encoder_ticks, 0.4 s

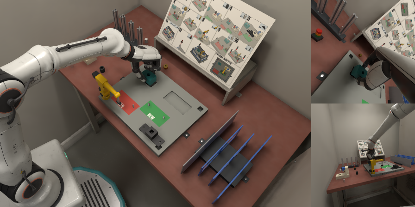R joints -26 13 106 -48 37 26, 651 202 68, 6 -25 -97, 97 22 0, 19, tips 21 39 176, 22 93 178, 9 64 89, -15 60 80, -31 59 72. Torso joints 425. Base. Camera 306 -415 956, 28 45 -85, 85 -52 0
1757,2199,3250,1497,2469,2349,19,21,39,176,22,93,178,9,64,89,-15,60,80,-31,59,72,425,0,0,2048

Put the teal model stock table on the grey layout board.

1789,2238,3177,1663,2540,2176,3,24,66,168,26,67,170,9,64,89,-15,61,80,-31,59,72,425,0,0,2048
